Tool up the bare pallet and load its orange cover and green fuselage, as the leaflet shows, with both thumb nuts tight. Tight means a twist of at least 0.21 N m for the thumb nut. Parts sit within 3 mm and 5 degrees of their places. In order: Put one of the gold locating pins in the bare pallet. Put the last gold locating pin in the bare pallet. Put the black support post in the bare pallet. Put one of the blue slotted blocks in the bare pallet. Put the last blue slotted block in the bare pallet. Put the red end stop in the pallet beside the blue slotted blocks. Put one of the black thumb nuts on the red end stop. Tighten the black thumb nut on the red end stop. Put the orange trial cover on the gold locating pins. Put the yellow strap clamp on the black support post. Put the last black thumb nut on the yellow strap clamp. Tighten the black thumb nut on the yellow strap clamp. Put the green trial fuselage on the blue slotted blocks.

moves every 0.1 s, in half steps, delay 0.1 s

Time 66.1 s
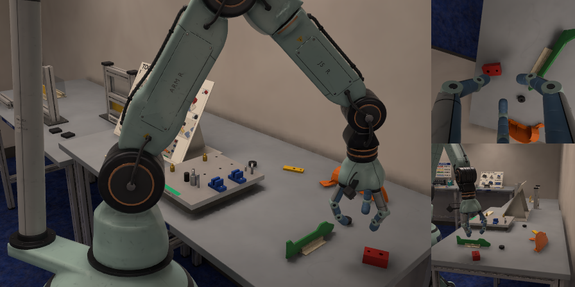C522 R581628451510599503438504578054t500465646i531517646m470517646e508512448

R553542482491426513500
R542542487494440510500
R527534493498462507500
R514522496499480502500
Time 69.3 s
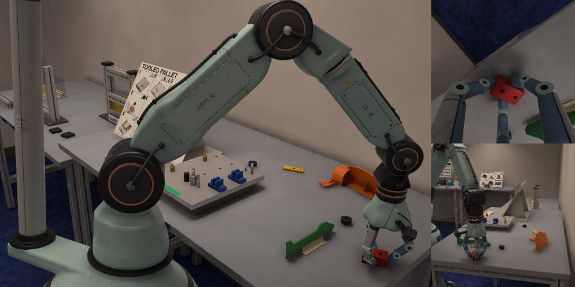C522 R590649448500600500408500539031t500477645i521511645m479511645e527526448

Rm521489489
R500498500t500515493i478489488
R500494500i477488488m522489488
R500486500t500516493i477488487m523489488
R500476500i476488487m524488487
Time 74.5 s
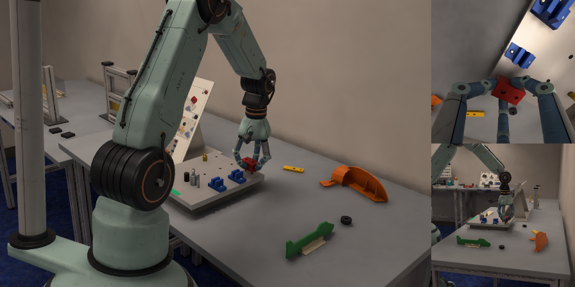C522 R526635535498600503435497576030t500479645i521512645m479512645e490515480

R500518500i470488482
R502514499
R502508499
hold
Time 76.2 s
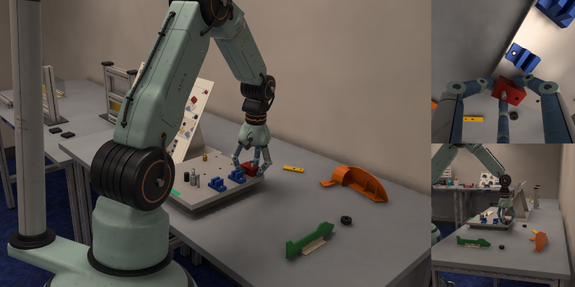C522 R526638535499600503434497576045t500470646i527516646m474516646e491517481

hold
Rm499500500
Rt500499500
R500496500
R500492500
R501482502
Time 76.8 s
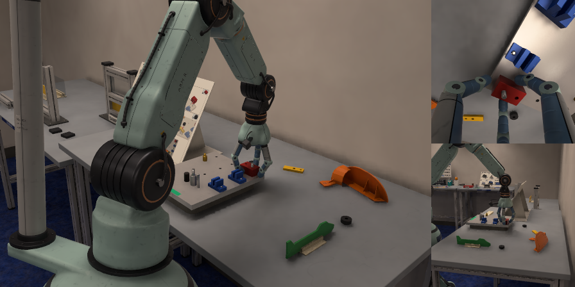C522 R526637535499600503434497575047t500468647i527516647m473516646e490516481

R502470506502498499500
R501462518501494498500
R502462539501488496500
R505474565501482496500
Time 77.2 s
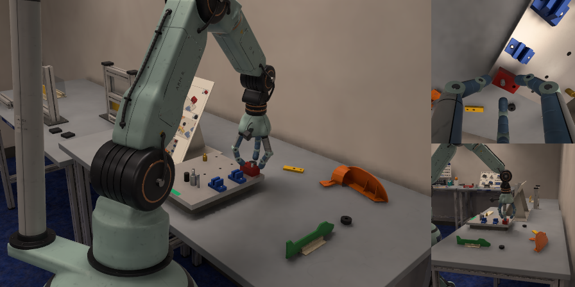C522 R526630540500600504431497572047t500468647i527516647m473516646e489515480

R507492589501476496500
R509512601499472498500
R509528603498472501500
R508538591498474501500
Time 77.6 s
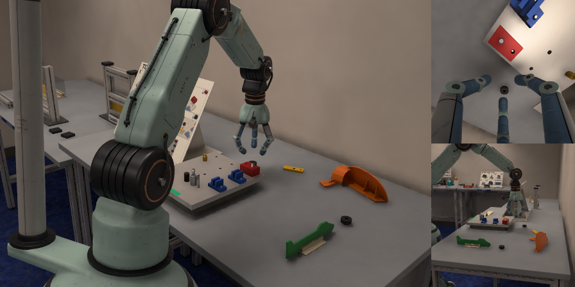C522 R528632563501600502417499555047t500468647i527516647m473516646e492526492

R507544571496480501500
R504540546496486501500
R503530526
R501516510502498499500
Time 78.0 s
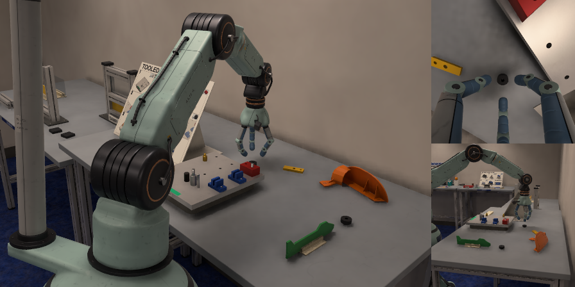C522 R529640572500600499412500548047t500468647i527516647m473516646e495538502

R501506502
hold
hold
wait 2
R501508502t500503499i497498499m503498499
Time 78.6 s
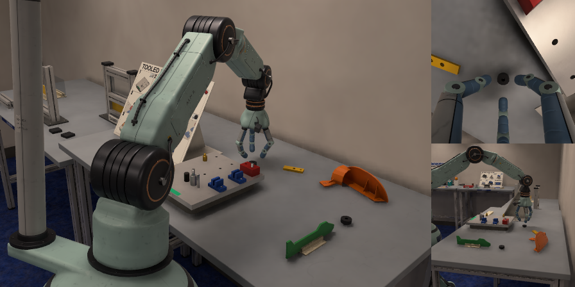C522 R529640572500600500412500548047t500468647i527516647m473516646e495539502

R501520502t500510497i489493496m511494496
R501532502500498500500t500504499i495497499m504498499
R500538500t500510497i488493496m511493496
R500534500t500496502i505503503m495502503
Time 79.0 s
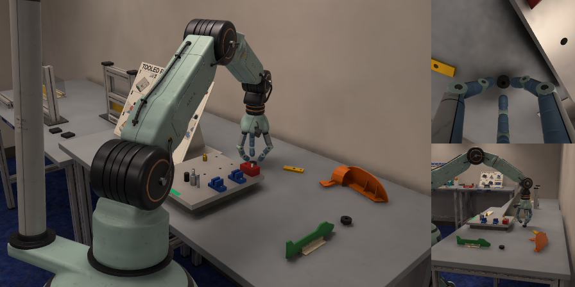C522 R530646572500600500412500547030t500476645i519511644m480512644e496542504

R500522500
R500512500t500494502i508505503m493504503
hold
hold
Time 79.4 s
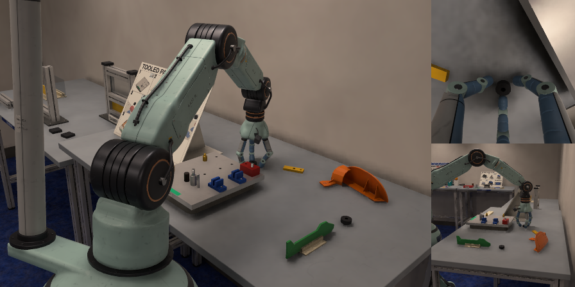C522 R529649572500600500412500547042t500471647i525514647m475514647e496543505

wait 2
Rt500505500i495497500m505498500
hold
Rt500505500i495497500m505498500
Rt500505500i495497500m505497500
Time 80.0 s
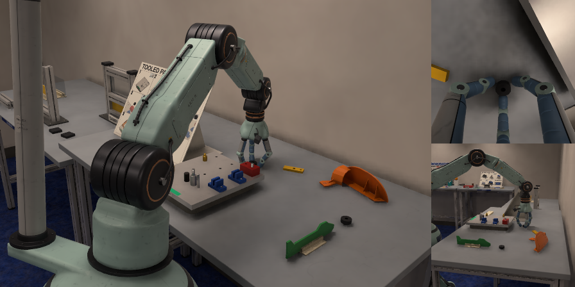C522 R529649572500600500412500547032t500476647i521512647m479512647e496543505

Rt500505500i495497500m504497500
Rt500505500i495497500m505497500
Rt500505500i494497500m505497500
Rt500504498i493496497m506497497
Rt500512494i483490490m516491491
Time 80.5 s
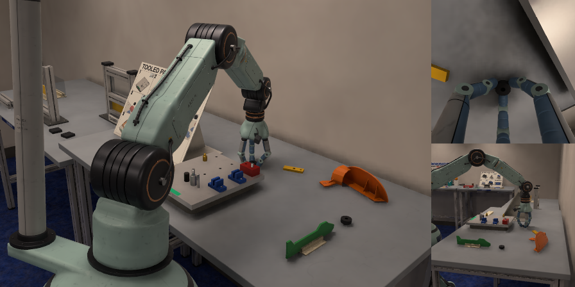C522 R529649572500600500412500547023t500481647i517510648m483510648e496543505

Rt500519489i475485482m525486483
Rt500521488i474485481m526485482
Rt500520489i475486483
Ri475487484
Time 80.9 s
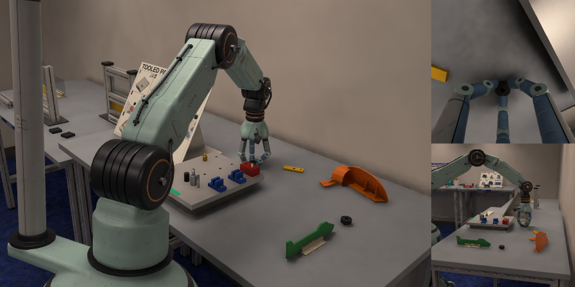C522 R529649572500600500412500547020t500482646i515508646m483509647e496543505

hold
R500498500
R500494500
R500486500
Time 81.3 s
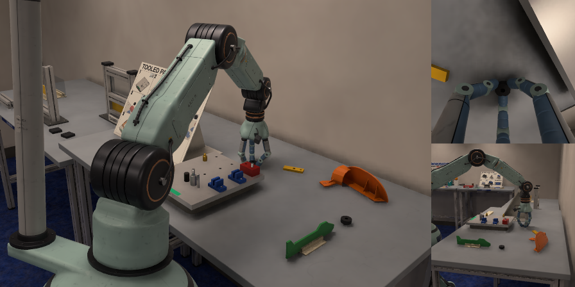C522 R529649572500600500412500547020t500482646i515508646m483509647e496543505

R500476500
R500472500
R500472500
R500478500
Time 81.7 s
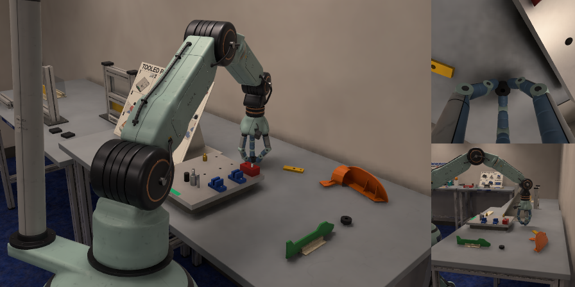C522 R529644572500600500412500547020t500482646i515508646m483509647e496540503

R500490500i475488484
R500498500
hold
hold
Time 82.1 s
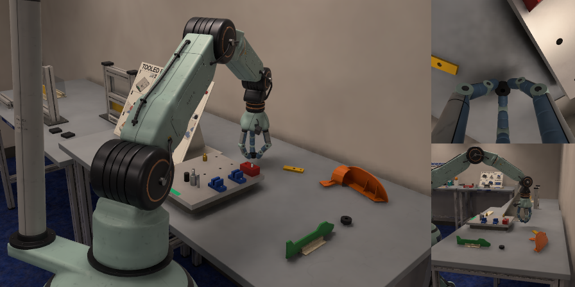C522 R530642572500600500412500547020t500482646i515508646m483509647e495540503

hold
R499490490500492500500
R498478478502480499500
R495462458503462497500
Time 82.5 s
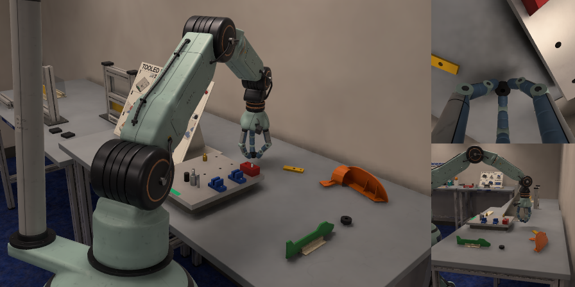C522 R529640570500600501409500541020t500482646i515508646m483509647e495537501

R492452438503444497500
R491448420503428497500
R490450408501416496500
R491460405498412499500
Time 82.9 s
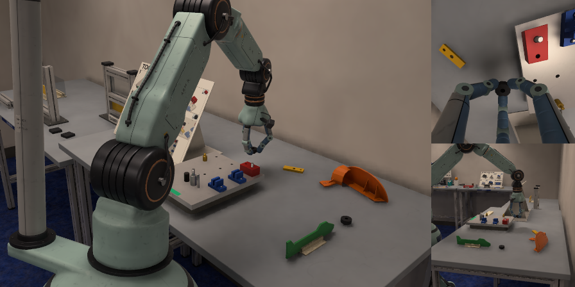C522 R527629554502600505400503490020t500483646i515508646m483509647e490520487

R490474409494414500500
R492492425492430502500
R493504444492448502500i475488484m527485481
R497510466494468502500
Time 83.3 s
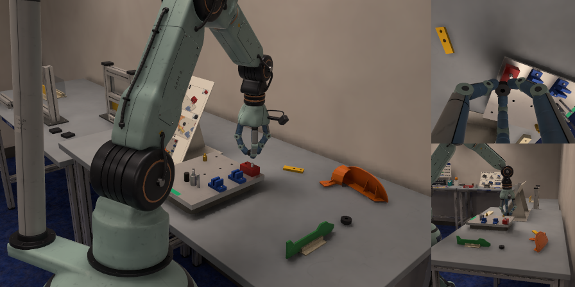C522 R525626537500600502419501441020t500483646i515508646m483509647e487513477

R498510486496486501500
R499508496
R500504500
hold
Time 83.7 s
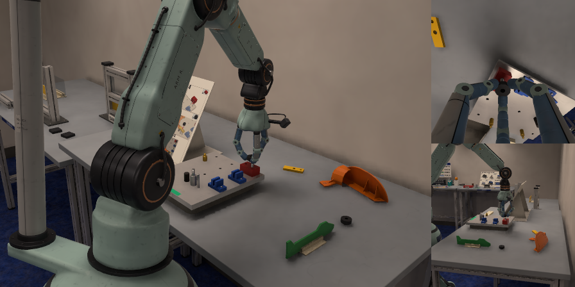C522 R525628535500600500423500436020t500483646i515509646m483509646e487513477

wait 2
R502502499501500502500
R502502499503500505500t499518490
R504502499504500507500
R504504499505500509500
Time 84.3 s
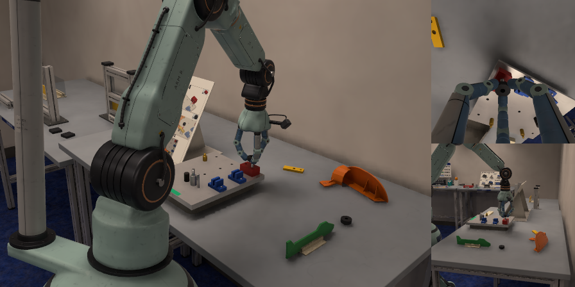C522 R525628535498600501423499436020t500483645i515509646m483509646e488513477

R504506501505500509500
R504508501504500507500
R502510499
R500510500
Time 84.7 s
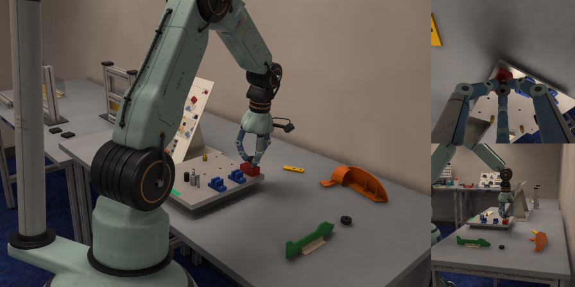C522 R526630535492600504423496436020t500483645i515509646m483509646e490514478

R500510500
R500510500
hold
Rt499517491i476489485m528485480
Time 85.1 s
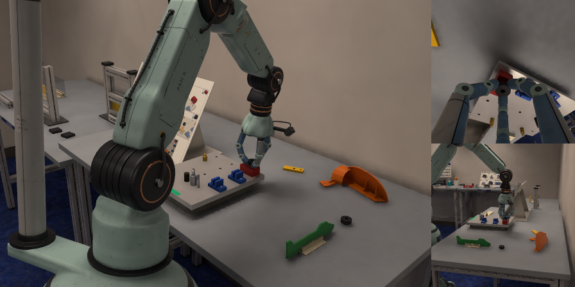C522 R526631535492600504423497436020t500483645i514509646m483510647e491515478

R498506501
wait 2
Rt499513494i481491490m522488487
Rt500504498i493497497m508496496
Rt500499500i501500500m499500500
Rt500497500i502501500m498501500
Rt500495500i504502500m496502500
Rt500491501i508505500m494504500
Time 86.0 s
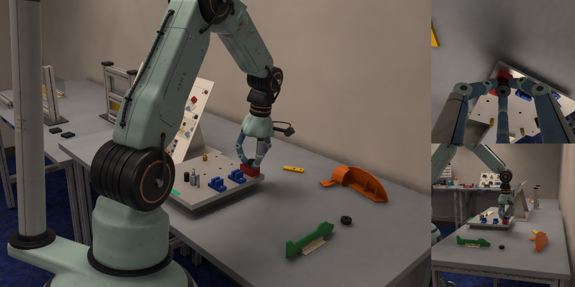C522 R526632535492600504423497436026t500479645i517510646m480511647e491515479

R500500500t500492501i509505500m495503500
Rt500496501i505503501m497502500
hold
R500500500499500498500
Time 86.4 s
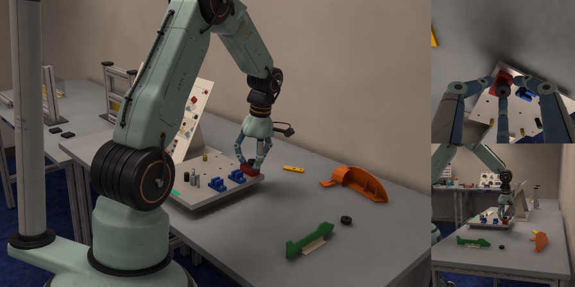C522 R526632535492600504423496436040t500472646i525514647m475514647e491515479

R498498501498500494500
R496498501498500492500
R495498503497498490500
R497498503497498490500t500499500
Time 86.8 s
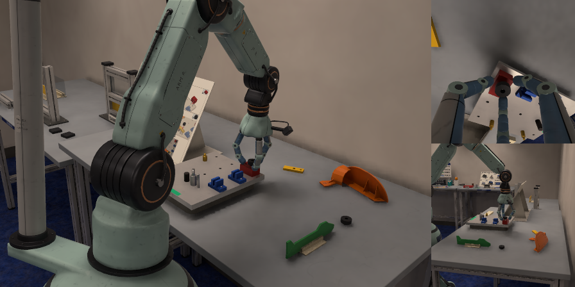C522 R525632536497600503423500436040t500473647i525514647m475514647e489514479

R496498501496500493500
hold
R498500501499500498500
R500500500
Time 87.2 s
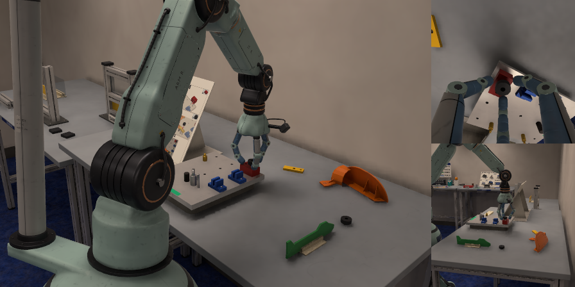C522 R525631536501600501423501436041t500472647i525514647m475514647e488514479

hold
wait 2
Rt500505500i495497500m504498500
hold
Rt500505500i495497500m504498500
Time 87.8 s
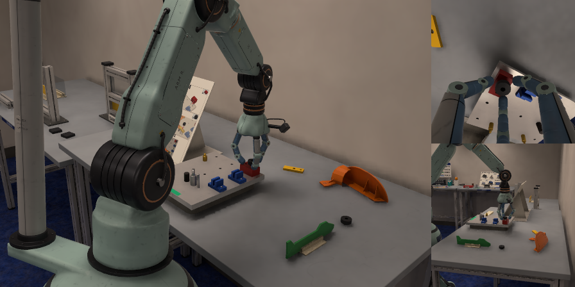C522 R525631536501600501423501436034t500475647i521513647m478513647e488514479

Rt500505500i495497500m505497500
Rt500505500
Rt500501500i498499499m501499500
Rt500506497i491494495m507496496
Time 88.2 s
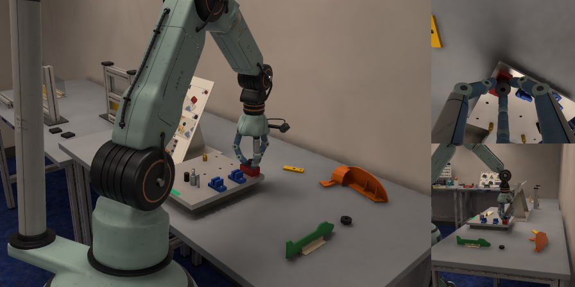C522 R525631536501600501423501436026t500479647i518511647m482510647e488514479

Rt500511494i485491491m513492492
R498500501500524500500i485491492m513493493
R498498501500566500500t500511495i484490492
R500498500500596500500t500513494i482490490m512492493
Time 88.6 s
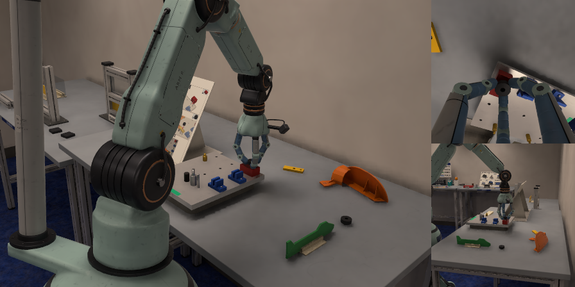C522 R525632536501600501411501455022t500480646i517509646m486509644e488514479

R500498500500604500500t500514493i480490489m513491492
R500498500501606502500t500516492i478488487m516489490
R500498500502608501500t500519491i477487485m519488488
R500498500500606500500t500519490i476486484m520488487
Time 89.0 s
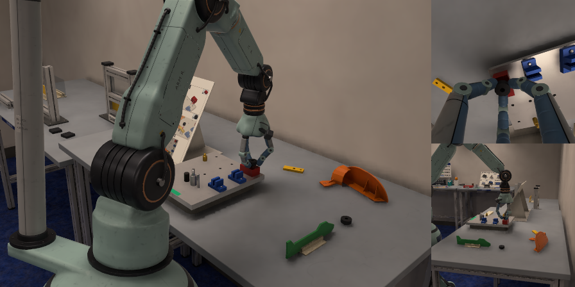C522 R525632536501600501405500532021t500480646i516509646m485509644e488514479

R500498500500608500500t500519490
R500498500500608500500
R499498498500608500500
R499498498500606500500
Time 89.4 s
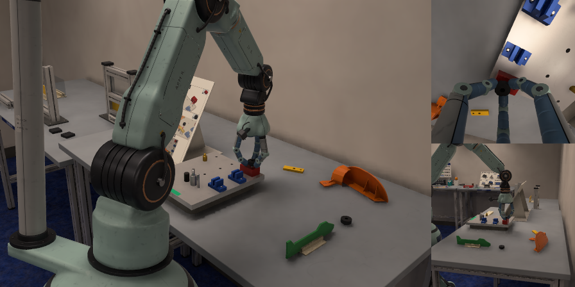C522 R525632536501600500458500591020t500481645i516510646m485509644e488514479

R499498498502606499500
R499496498502606499500
R499496498500608500500
R498498501500606500500i477484484m519486487
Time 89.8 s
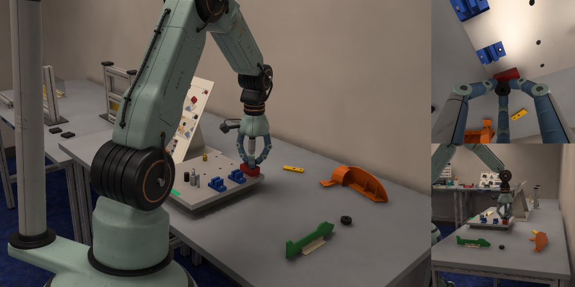C522 R526632536501600500536499593020t500481645i515510646m486509644e488514479

R498498501502606499500
R498496499502608499500
R498496499502608499500
R498498501500608500500
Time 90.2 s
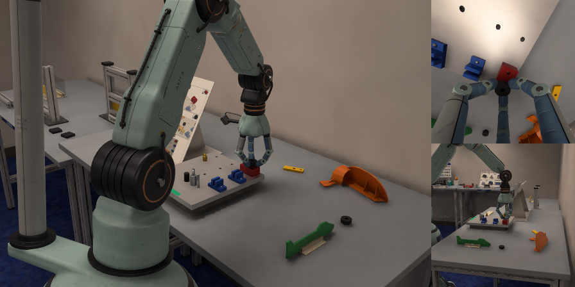C522 R526632536501600500596499530020t500481645i516510646m485509645e488514479

R498496501500608500500
R498496501502606499500
R498496501502606499500
R499496502502604499500
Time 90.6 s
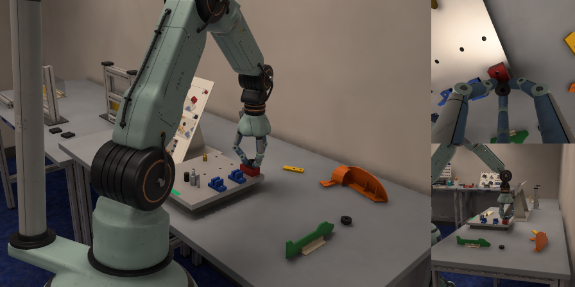C522 R526632535501600500588500453020t500481645i516510646m485509645e488514479

R499496502502606499500
R499496502502608499500
R501496502500606500500
R501496502500606500500
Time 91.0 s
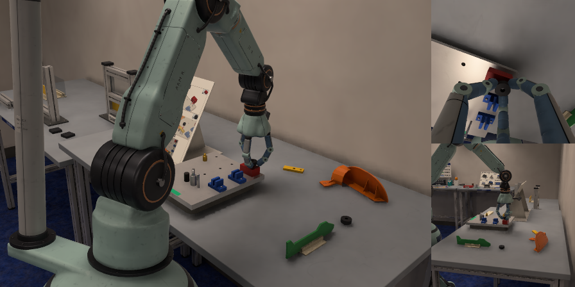C522 R526632535500600500536500407020t500481645i515510646m485509644e489514479

R501496504501608498500
R501496504501582498500
R501496504500540500500
R501496504500510500500
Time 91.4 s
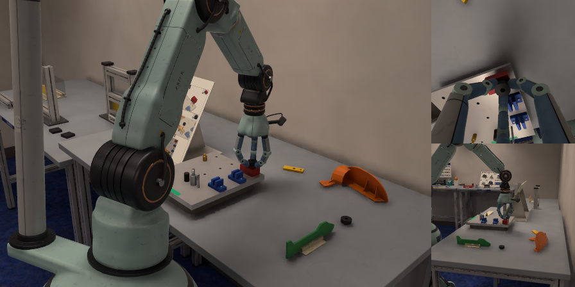C522 R525632535500600500478500402020t500481645i516510646m485509644e488515479

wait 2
Rt500510495i488491493m510492494
Rt500501500i499500500m501500500
Rt500498500i502501500m498501500
Rt500496500i503502500m497501500
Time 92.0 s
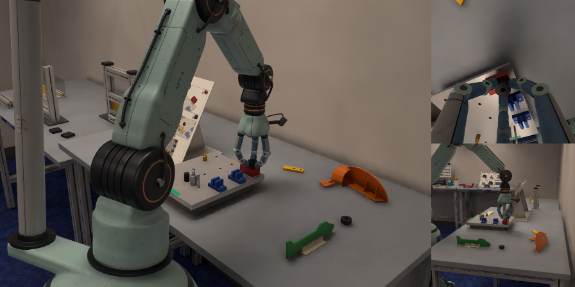C522 R525632536501600500479500402023t500480646i517511647m484511645e488514479

hold
Rt500498500
hold
hold
R500500500500476500500
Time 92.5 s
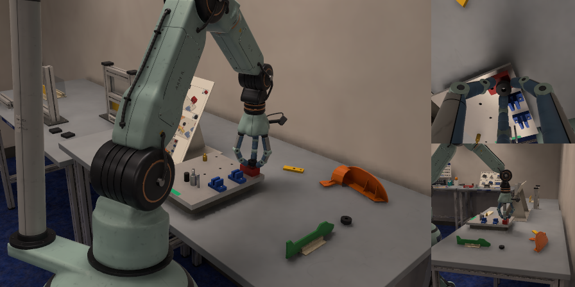C522 R526631536501600500479500402029t500477645i519512646m482511645e488514479

R500500500500434500500
R500500500500404500500
R499500498498394501500
R501500498498394501500
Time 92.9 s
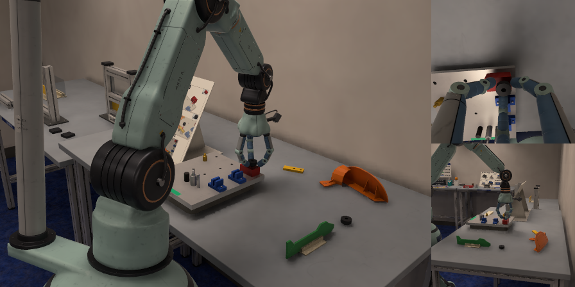C522 R525631536501600500540500408029t500477645i519512646m481511645e488514479

R502500499500392500500
R500500500501394502500t500499501i502500500m499501501
R500500500499392502500t500498501m497501501
R500500500498392501500
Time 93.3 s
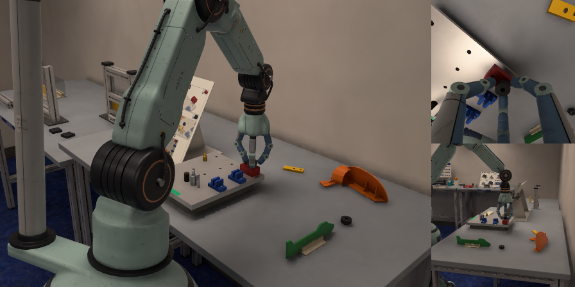C522 R526631536501600500590500456031t500476646i520512646m481511646e488514479

R500500500500392500500i502501500
R500500500500394500500t500499500m499501500
R500500500498392501500
R500500500498392501500
